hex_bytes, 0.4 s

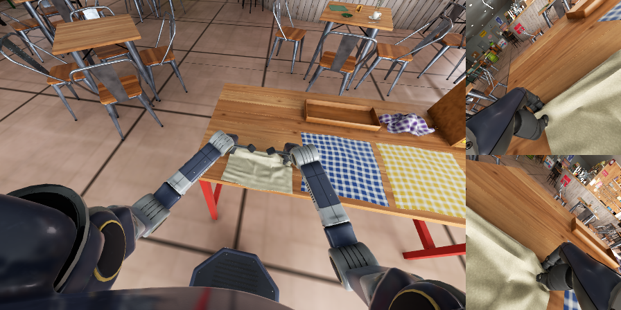R 233 646 430, 0 100 2, 20 -2 98, 0, tips 15 41 125, 22 52 126, 2 48 125, -13 46 122, -28 49 110. L 0 646 479, 0 100 3, -20 3 -98, 0, tips 16 -48 119, 21 -60 125, 4 -60 125, -12 -53 122, -27 -56 110. Base. Head 12 54. Camera 661, 0 81 58, 100 0 0

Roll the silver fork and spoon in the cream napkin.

7FC8037E4800800800FF68008008008008008008008008008008008008008008007FB7F97E0800800800FFF800800800800800800800800800800800800800800800800800800800800
